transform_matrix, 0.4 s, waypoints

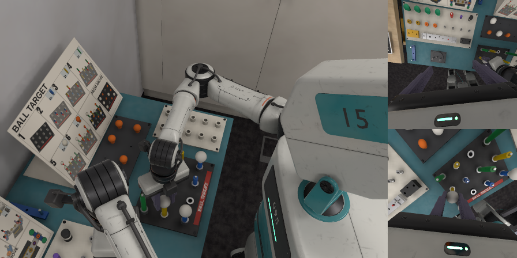R 387 -160 964, 0 0 -100, -88 -48 0, 36. L 470 59 1216, 0 0 -100, 0 -100 0, 128. Camera 374 313 1949, -7 -60 -80, -100 4 6
right matrix: 0.484 -0.875 0.002 0.387 -0.875 -0.484 0.000 -0.160 0.001 -0.002 -1.000 0.964; gripper: 0.036
left matrix: 1.000 0.002 0.000 0.470 0.002 -1.000 0.000 0.059 0.000 0.000 -1.000 1.216; gripper: 0.128

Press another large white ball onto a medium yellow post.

right matrix: 0.483 -0.875 0.002 0.386 -0.875 -0.483 0.001 -0.160 0.000 -0.002 -1.000 0.964; gripper: 0.052
